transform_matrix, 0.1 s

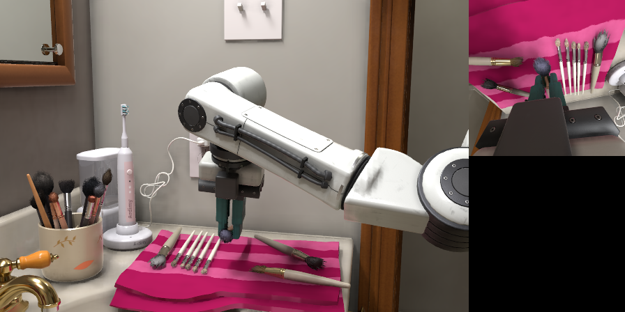R 672 363 77, 25 -12 -96, 66 75 8, 13. Camera -27 770 322, 85 -50 -15, -51 -86 0
matrix: -0.708 0.660 0.251 0.672 0.655 0.746 -0.118 0.363 -0.265 0.081 -0.961 0.077; gripper: 0.013

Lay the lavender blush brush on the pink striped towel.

matrix: -0.740 0.628 0.242 0.674 0.606 0.778 -0.166 0.362 -0.292 0.024 -0.956 0.066; gripper: 0.010
